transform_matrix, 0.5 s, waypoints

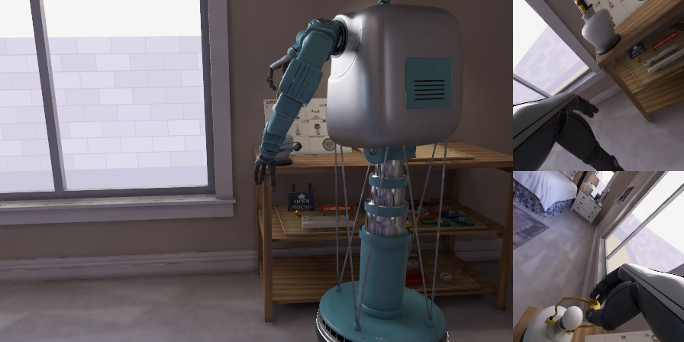R 506 169 1071, 1 5 -100, 63 78 4, 17, tips 14 30 124, 24 61 126, 6 62 125. L 191 375 739, 0 0 -100, -100 0 0, 96, tips 15 12 123, 21 -106 124, 4 -106 125. Base. Camera -1048 944 1097, 90 -39 -22, -40 -92 -2
right matrix: -0.779 0.627 0.008 0.506 0.626 0.778 0.051 0.169 0.025 0.045 -0.999 1.071; gripper: 0.017; thumb: 0.014 0.030 0.124; index: 0.024 0.061 0.126; middle: 0.006 0.062 0.125
left matrix: 0.004 -1.000 -0.004 0.191 -1.000 -0.004 -0.001 0.375 0.001 0.004 -1.000 0.739; gripper: 0.096; thumb: 0.015 0.012 0.123; index: 0.021 -0.106 0.124; middle: 0.004 -0.106 0.125
base: 0.000 0.000 0.000

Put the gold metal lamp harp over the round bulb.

right matrix: -0.779 0.627 0.008 0.506 0.626 0.778 0.051 0.169 0.025 0.045 -0.999 1.066; gripper: 0.002; thumb: 0.016 0.039 0.122; index: 0.023 0.056 0.124; middle: 0.006 0.058 0.123
